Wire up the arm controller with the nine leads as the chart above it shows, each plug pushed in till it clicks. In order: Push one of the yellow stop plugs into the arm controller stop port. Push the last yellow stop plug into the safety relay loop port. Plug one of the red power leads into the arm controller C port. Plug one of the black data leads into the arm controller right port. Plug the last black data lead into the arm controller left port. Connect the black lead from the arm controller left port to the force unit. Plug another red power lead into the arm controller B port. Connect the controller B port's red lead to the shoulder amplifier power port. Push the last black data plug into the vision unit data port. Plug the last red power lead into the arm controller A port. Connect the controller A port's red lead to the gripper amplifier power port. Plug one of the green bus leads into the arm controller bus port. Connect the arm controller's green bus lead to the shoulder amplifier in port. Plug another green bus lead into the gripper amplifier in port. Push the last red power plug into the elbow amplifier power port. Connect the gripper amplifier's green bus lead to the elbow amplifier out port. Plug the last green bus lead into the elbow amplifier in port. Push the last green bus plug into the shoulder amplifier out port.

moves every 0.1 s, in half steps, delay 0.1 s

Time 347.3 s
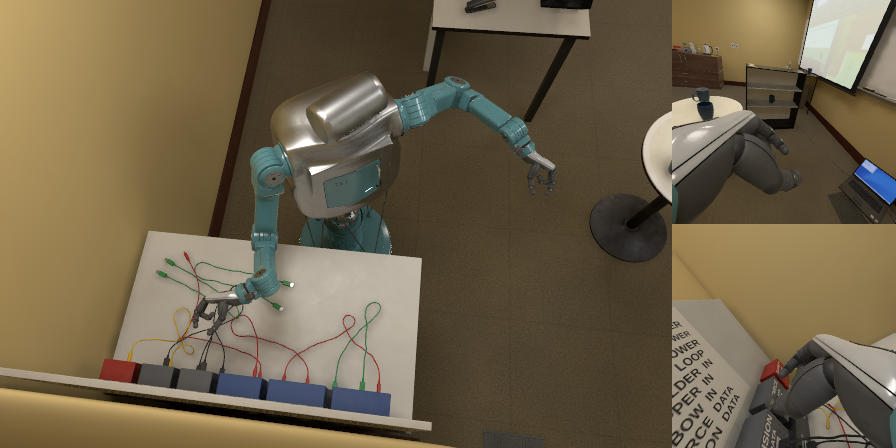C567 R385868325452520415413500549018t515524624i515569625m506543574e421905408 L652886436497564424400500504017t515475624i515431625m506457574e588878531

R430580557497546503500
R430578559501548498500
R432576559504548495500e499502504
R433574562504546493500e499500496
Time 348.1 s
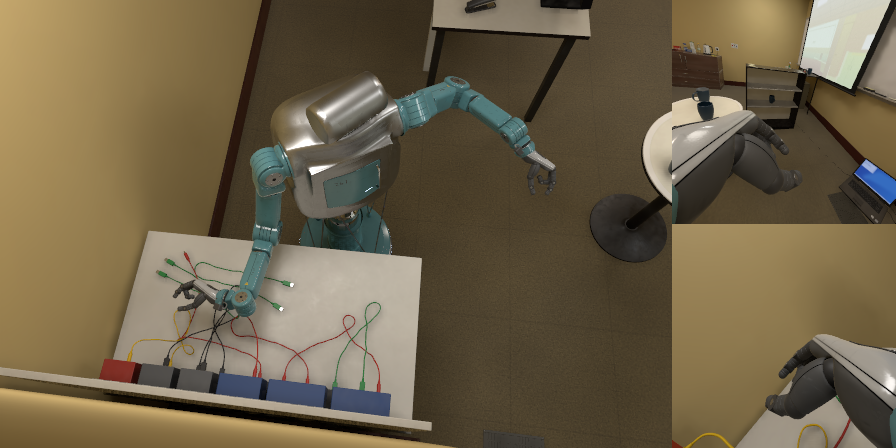C567 R352903355409526468467500594018t515524624i515569625m506543574e423907412 L652886436497564424400500504017t515475624i515431625m506457574e588878531

R440566577505544472500e501488466
R442566578504542468500e501482460
R444566578501540465500e485478461
R446564575498538461500e471476461
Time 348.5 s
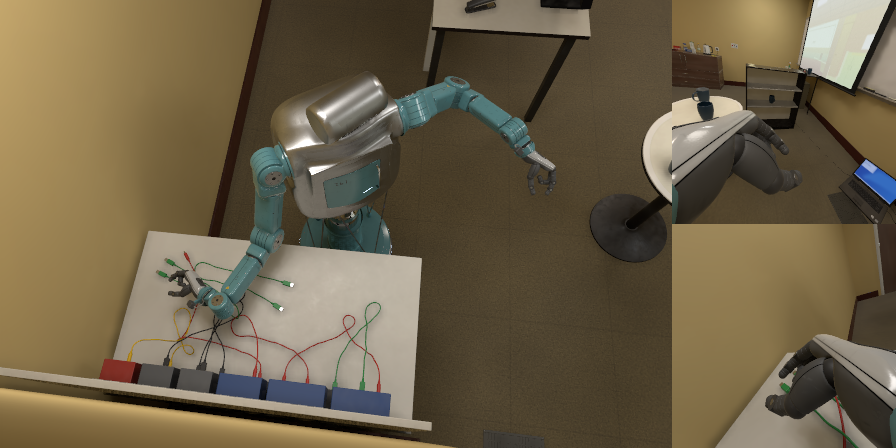C567 R339918373411546498498500600018t515524624i515569625m506543574e422904405 L652886436497564424400500504017t515475624i515431625m506457574e588878531

R452556560496530461500e467472461
R462548544495522465500e462472468
R473538525496514475500
R482528511498508487500
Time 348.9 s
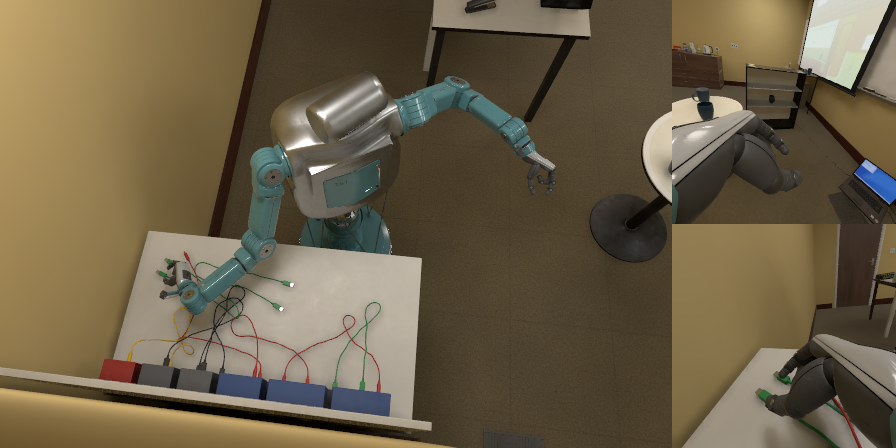C567 R330931385427567514519500598018t515524624i515569625m506543574e414898399 L652887436497564424400500504017t515475624i515431625m506457574e588878531

R491516503498502493500
hold
hold
hold
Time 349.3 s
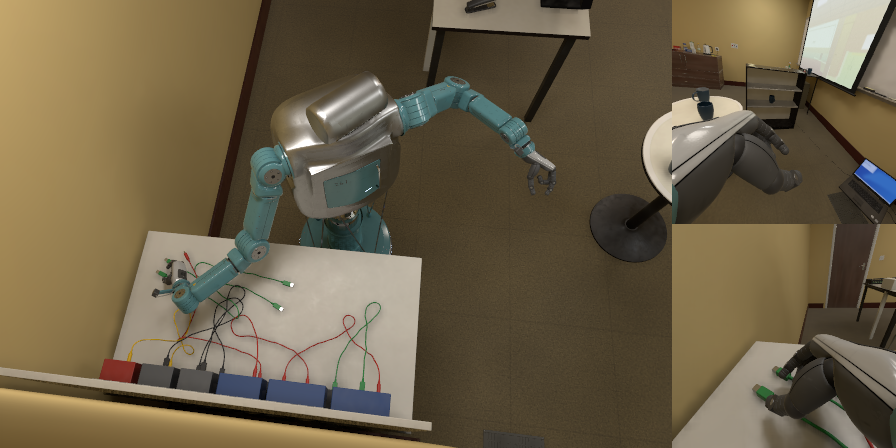C567 R329934386431571515521500598018t515524624i515569625m506543574e413897398 L652887436497564424400500504017t515475624i515431625m506457574e588878531

hold
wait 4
R482508503500504500500
R466518506500506500500
R468528506500506500500
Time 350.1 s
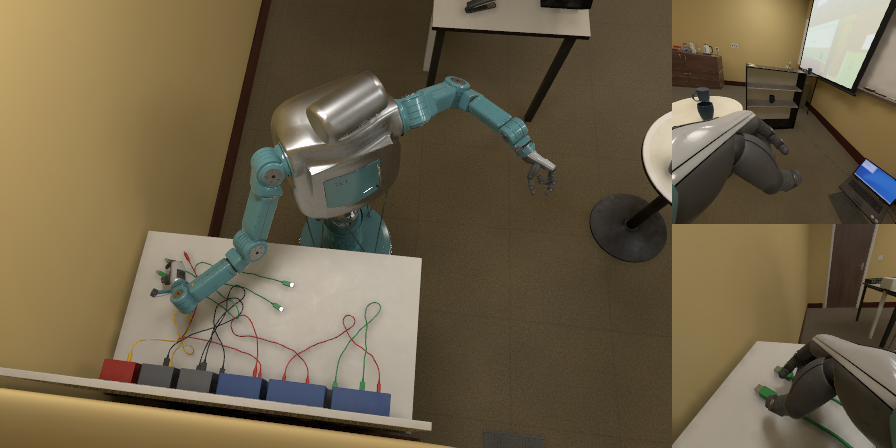C567 R325936387431571516523500597018t515524624i515569625m506543574e408895397 L652887436497564424400500504017t515475624i515431625m506457574e588878531

R482532503
R493530502500502500500
R498524499
R500512500
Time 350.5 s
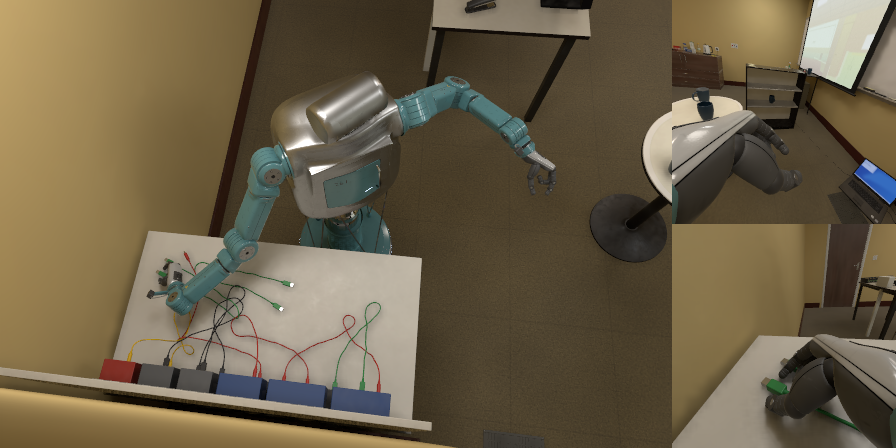C567 R323941387431570518525500597017t516524624i516570625m506543574e403892396 L652887436497564424400500504017t515475624i515431625m506457574e588878531

hold
Ri499500500
hold
Rt498502500i499498500
Rt499505500i500496500
hold
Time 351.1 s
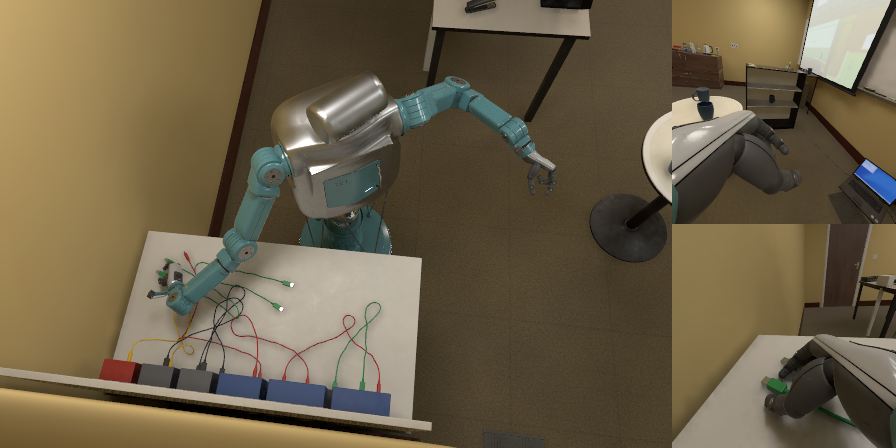C567 R323941387431570518525500597017t516524624i516569625m506543574e404892396 L652887436497564424400500504017t515475624i515431625m506457574e588878531

Rt499505500i500495500
Rt499505500i500494500
R501508498
Rt499505500i500493500
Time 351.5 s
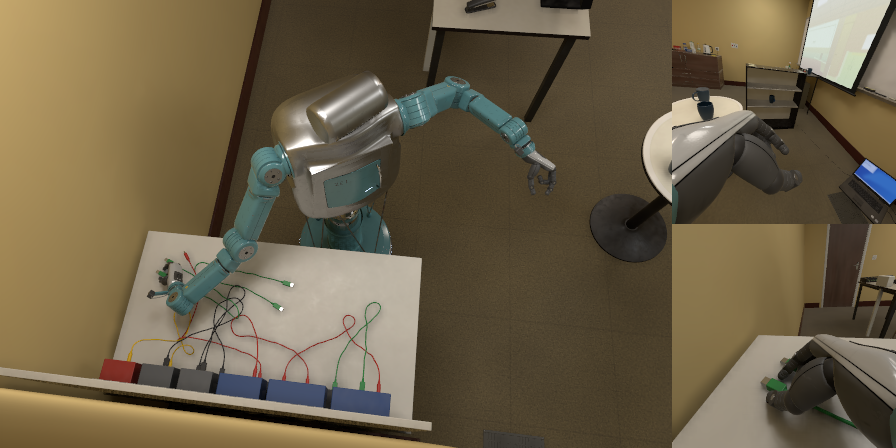C567 R323941387431570518525500597010t517530625i516566626m506543574e403892396 L652887436497564424400500504017t515475624i515431625m506457574e588878531

Rt499505499i500492499
Rt499505500i500491499
Rt499505500i500491499
R501504498t499506498i500490497
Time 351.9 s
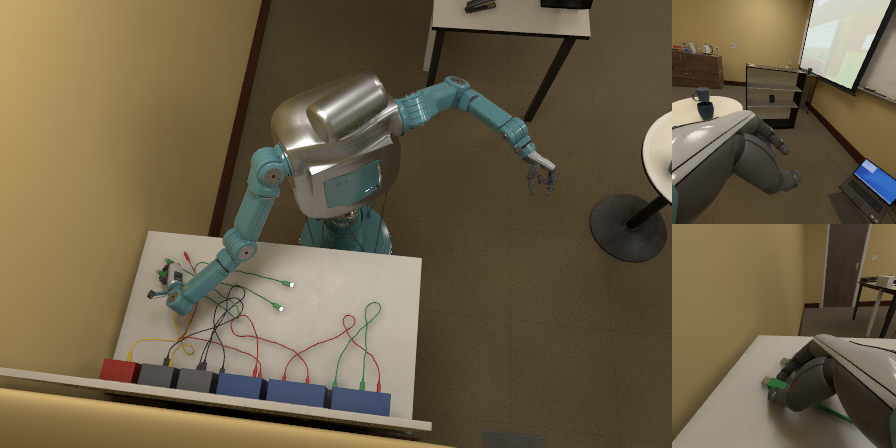C567 R323941387431570518525500597004t516534625i516562627m506543574e403892396 L652887436497564424400500504017t515475624i515431625m506457574e588878531

R501484498500498500500t501519492i503478491m500500497
R501460498501494503500t503531485i506467483
R510440495502482513500t504532485m500500497
R521436488503470522500t503526488i505475488m500500497
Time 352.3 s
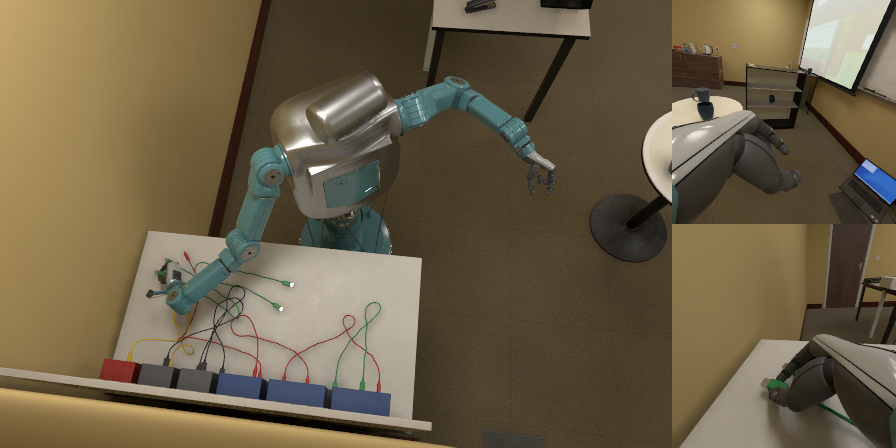C567 R323934386427567514519500598002t516534624i516559626m506544571e409896399 L652886436497564424400500504017t515475624i515431625m506457574e588878531

R535440478503462524500t503529487i505472486m500500497
R541446472501456523500t504532484i506469483m500500497
R547454467499452521500t504533484i507467482m500500497
R550462464499450516500m500500497
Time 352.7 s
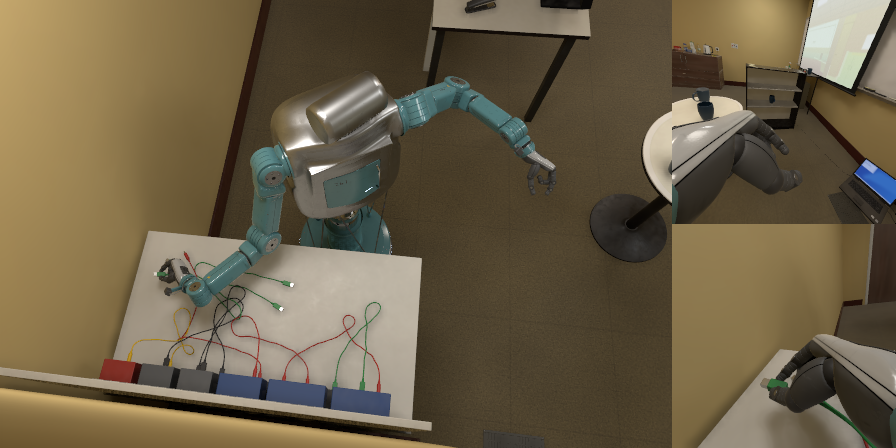C567 R331922380417555490488501599001t515535624i516559626m506544568e424906410 L652887436497564424400500504017t515475624i515431625m506457574e588878531

R551470460497450514500m500500497
R552476458496450511500m500500497
R552482458497450509500
R552488458498450506500m500501498e511514573
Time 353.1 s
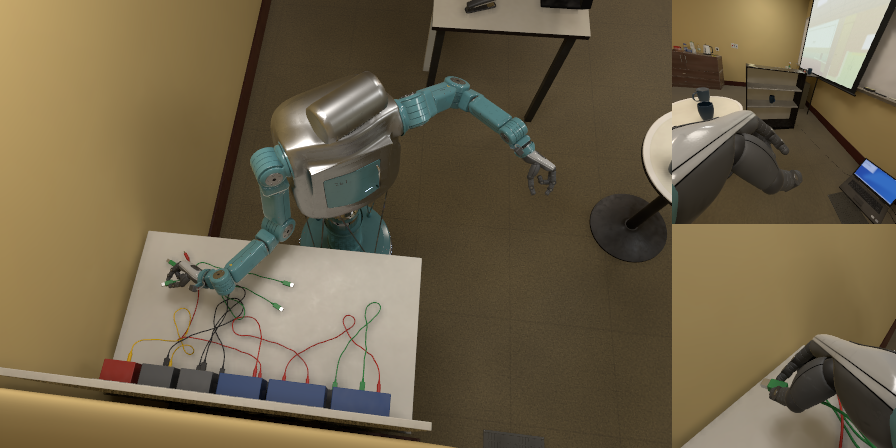C567 R342916370423547458453500588002t515535624i516559625m507544565e434911424 L652886436497564424400500504017t515475624i515431625m506457574e588878531

R551492456499450504500e481508582
R551494456500448500500e457502585
R551496454501448498500e442496578
R554498453503448497500e429488567
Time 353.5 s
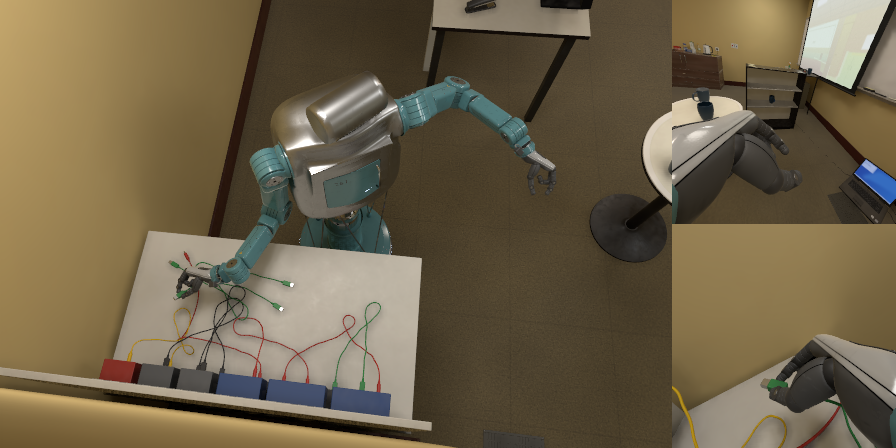C567 R354914360443547433424500565002t515535624i516559625m507545564e426912441 L652887436497564424400500504017t515475624i515431625m506457574e588878531

R555498449508450494500e416480550
R560496446513450494500e428480526
R570490441515454492500e454488499
R582482437518458491500e471494473
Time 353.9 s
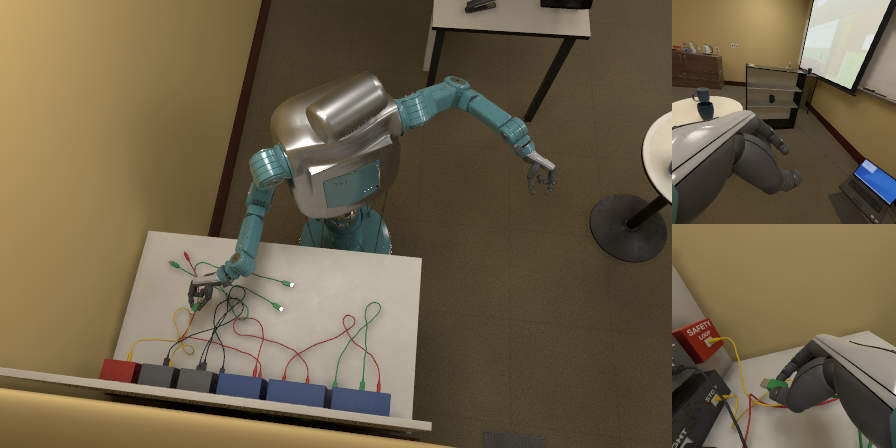C567 R369914348471555421406500534002t515535624i516559625m507545564e413909447 L652886436497564424400500504017t515475624i515431625m506457574e588878531

R591474437519466494500e486500447
R594468439516476495500e503504429
R596466441515486494500t505531486i506470485m500500499e521504412
R594462441514492496500t505526489i505475489e532500403
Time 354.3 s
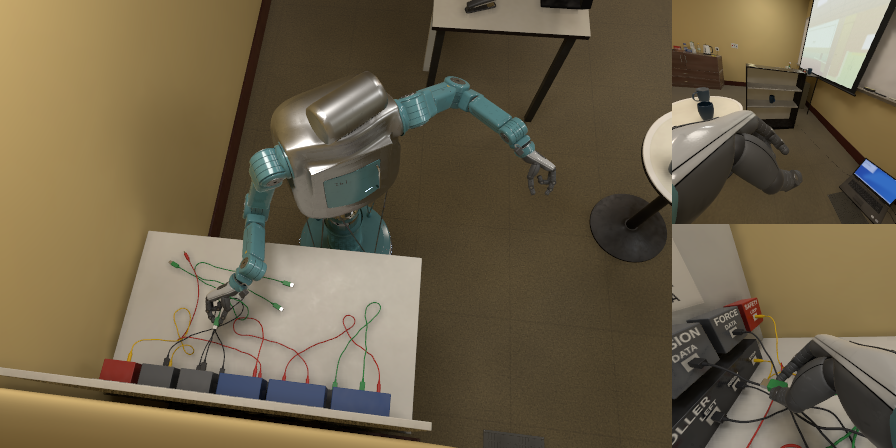C567 R390908335488565425401501516002t515535624i516559625m507545563e413909432 L652886436497564424400500504017t515475624i515431625m506457574e588878531

R588464432513494498500t504519493i503481493m500500498e542494394
R576468424513496498500t503515495i502485495e542484392
R551478418511496497500i503485494e533476401
R523486417507498498500i503484494m500500501e522470417
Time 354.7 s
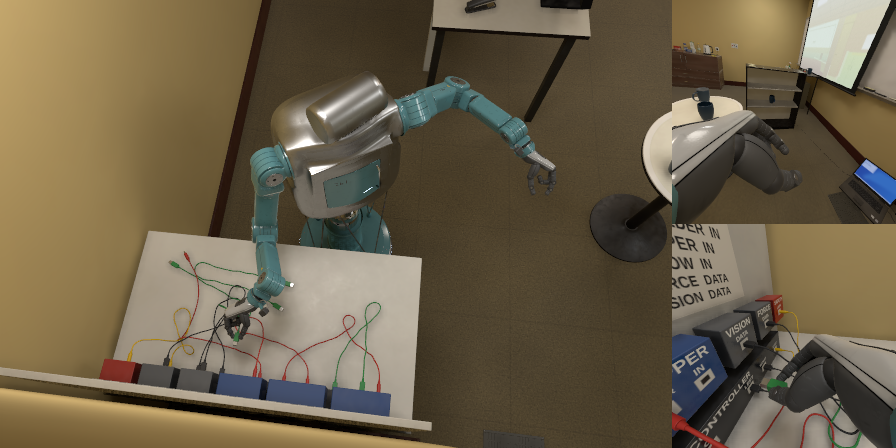C567 R406901320491572431401500513003t516535624i515560626m507545562e422906410 L652887436497564424400500504017t515475624i515431625m506457574e588878531

R505494430t502517494i503482493
R496498448501500498500t503521492i504479491
R496500473t503524490i504476489
Rt503523491i503477490
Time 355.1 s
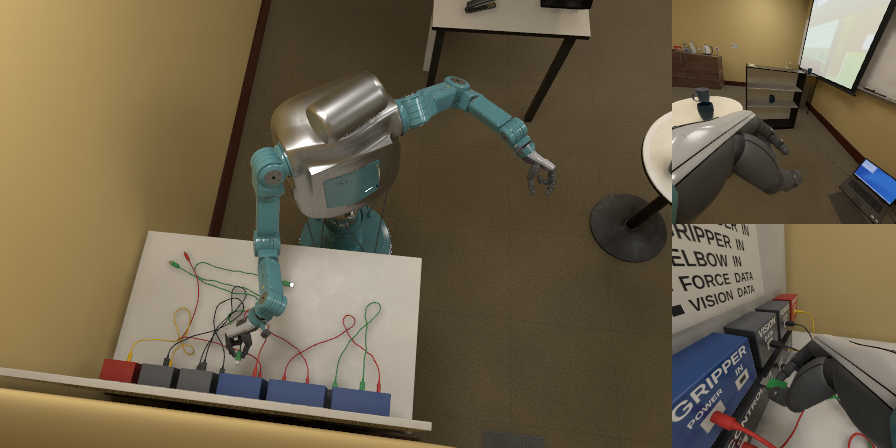C567 R406901308492574433401501513002t515535624i521559626m507545563e424901400 L652887436497564424400500504017t515475624i515431625m506457574e588878531

R500502500500498500500t503515495i498484494m500500499
Rt505515495
Ri500485494
hold
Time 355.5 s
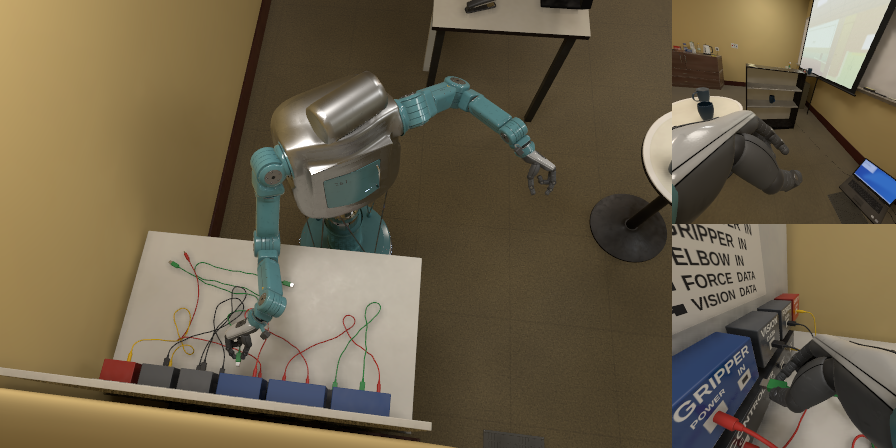C567 R406901308493574433401501512003t516534624i516560626m507545562e424902400 L652887436497564424400500504017t515475624i515431625m506457574e588878531

hold
hold
hold
hold
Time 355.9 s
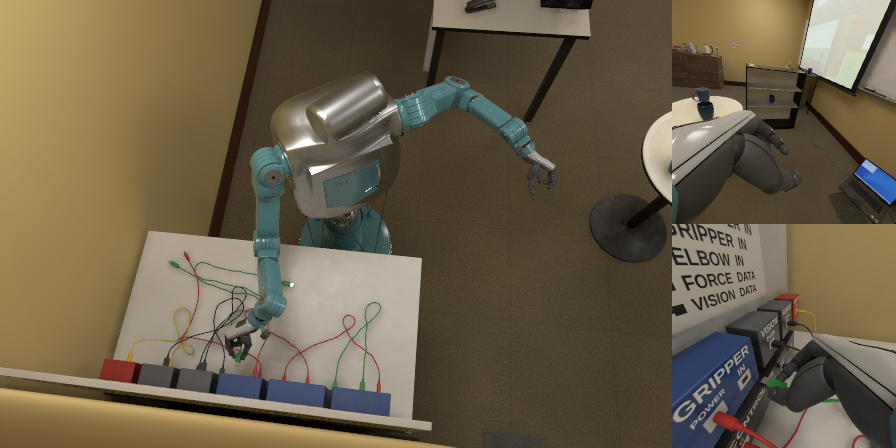C567 R406901308493574433401501512003t517535624i516560625m507545562e424902400 L652887436497564424400500504017t515475624i515431625m506457574e588878531

hold
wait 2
R499502478499494508500
R499504460501486517500
R500502468
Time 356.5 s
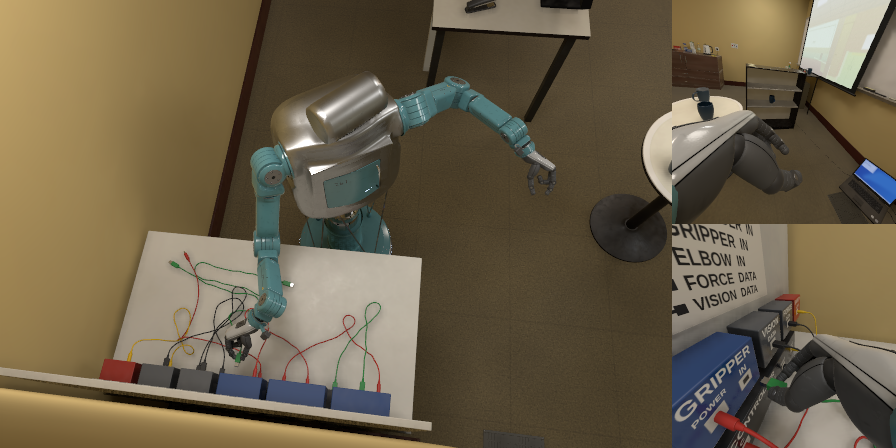C567 R406901305492573432400497509003t517535624i516560625m507545562e423901399 L652887436497564424400500504017t515475624i515431625m506457574e588878531

R500500487499496504500t501519493i503481493m500500501
R501498496t501518493i503482493
Rt501515495i503484495
R500500500
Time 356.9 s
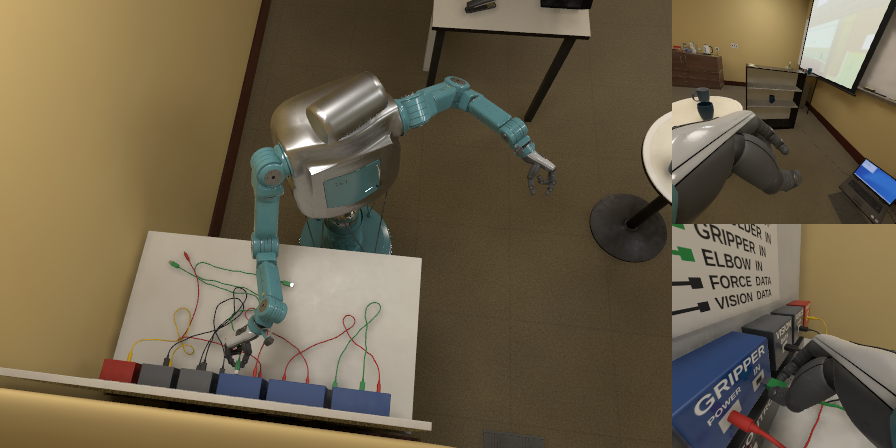C567 R406901302491573432400493506003t517535624i516560625m507545562e423900398 L652887436497564424400500504017t515475624i515431625m506457574e588878531

Ri503484494
hold
hold
hold
